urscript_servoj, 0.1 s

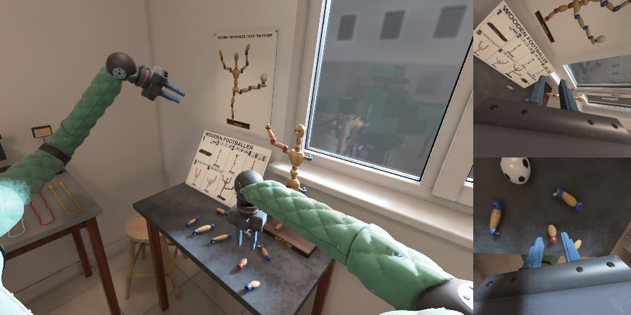R joints 96 32 -97 112 -83 89 -122, 670 -31 73, -7 -6 -100, 35 -94 3, 36. L joints 76 64 -31 120 74 -82 87, 712 366 487, 82 -28 -50, 22 -65 72, 27. Torso joints 470. Camera 216 -413 630, 66 63 -39, 70 -72 2
servoj([1.6819, 0.5670, -1.6876, 1.9524, -1.4516, 1.5509, -2.1211]) # right
rq_move(173) # right
servoj([1.3305, 1.1109, -0.5452, 2.0936, 1.2988, -1.4330, 1.5138]) # left
rq_move(191) # left
set_torso([0.470])

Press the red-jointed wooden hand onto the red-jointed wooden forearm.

servoj([1.6664, 0.5681, -1.6978, 1.9437, -1.4222, 1.5422, -2.1267]) # right
servoj([1.3277, 1.1131, -0.5445, 2.0953, 1.2986, -1.4306, 1.5141]) # left
set_torso([0.471])
